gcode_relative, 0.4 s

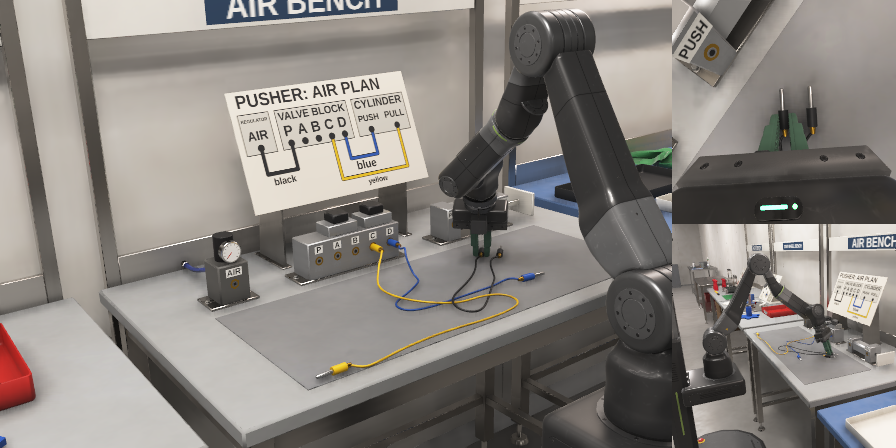R 611 -173 15, 22 -26 -94, -75 -66 0, 13. Base. Camera -533 928 583, 80 -51 -30, -55 -83 -5

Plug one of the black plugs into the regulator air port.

G91 G1 X1.2 Y28.5 Z26.2 A0.1 B0.1 C1.2 S0.0
